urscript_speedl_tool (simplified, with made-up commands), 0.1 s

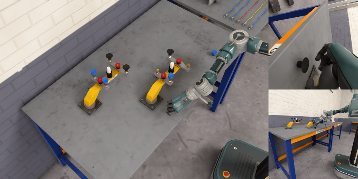R 178 1257 773, -49 79 38, -62 0 -79, 30, tips 16 16 107, 16 78 108, 6 44 74, -10 40 66, -21 39 59. Base. Camera 2155, -1 82 58, 100 2 0

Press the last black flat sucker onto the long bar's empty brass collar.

speedl(in_tool([0.037, 0.017, 0.028, 0.00, 0.00, 0.00]), a=5)
rq_move(173)
set_thumb([0.000, 0.000, 0.000])
set_index([0.000, 0.000, 0.000])
set_middle([0.000, 0.000, 0.000])
set_ring([0.000, 0.000, 0.000])
set_little([0.000, 0.000, 0.000])
set_base([0.000, 0.000, 0.00])
